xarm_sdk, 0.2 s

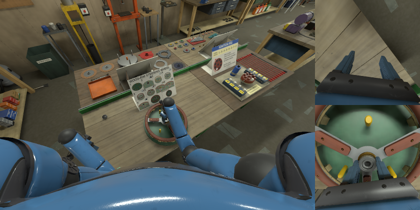R 478 -78 76, -1 0 -100, 64 -77 0, 45. L 269 439 104, 0 0 -100, 39 92 0, 71. Base. Camera 100 -2 848, 55 -1 -83, -2 -100 0
right.set_servo_cartesian([477.6, -78.3, 76.2, 180.0, 0.4, 40.0])
right.set_gripper_position(410)
left.set_servo_cartesian([268.5, 439.1, 103.8, 179.7, 0.0, 156.8])
left.set_gripper_position(638)
base.move(0.0, 0.0, 0.0)

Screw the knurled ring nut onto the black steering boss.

right.set_servo_cartesian([478.7, -77.2, 76.1, 180.0, 0.4, 39.9])
right.set_gripper_position(546)
left.set_servo_cartesian([268.9, 439.4, 103.6, 179.7, 0.0, 156.8])
